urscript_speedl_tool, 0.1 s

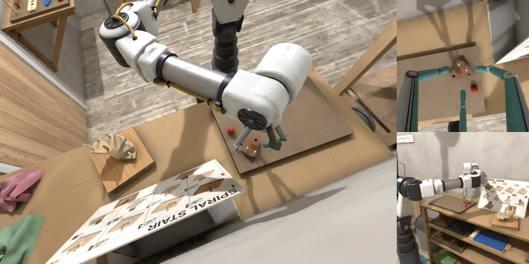R 111 532 215, 0 100 1, -93 0 38, 75, tips 0 -44 199, 38 22 199, -38 22 199. Base. Camera 621, -9 90 43, 100 10 0

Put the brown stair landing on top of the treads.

speedl(in_tool([0.000, 0.000, 0.000, 0.00, 0.00, 0.00]), a=5)
rq_move(145)
set_thumb([0.000, 0.000, 0.000])
set_index([0.000, 0.000, 0.000])
set_middle([0.000, 0.000, 0.000])
set_base([0.000, 0.000, 0.00])
